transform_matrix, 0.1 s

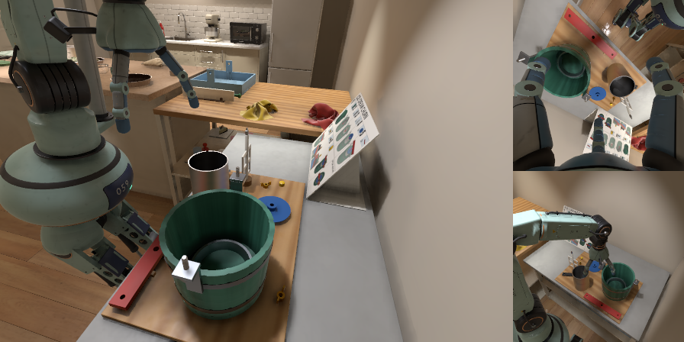R 299 -174 1151, 0 0 -100, 0 100 0, 142, tips 0 -82 147, 71 41 147, -71 41 147. Base. Camera 511 -571 1295, -3 83 -56, 100 6 4
matrix: -1.000 0.000 -0.001 0.299 0.000 1.000 -0.001 -0.174 0.001 -0.001 -1.000 1.151; gripper: 0.142; thumb: 0.000 -0.082 0.147; index: 0.071 0.041 0.147; middle: -0.071 0.041 0.147
base: 0.000 0.000 0.000

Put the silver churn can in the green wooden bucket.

matrix: -1.000 0.000 0.000 0.298 0.000 1.000 0.000 -0.175 0.000 0.000 -1.000 1.152
base: 0.013 0.015 0.000
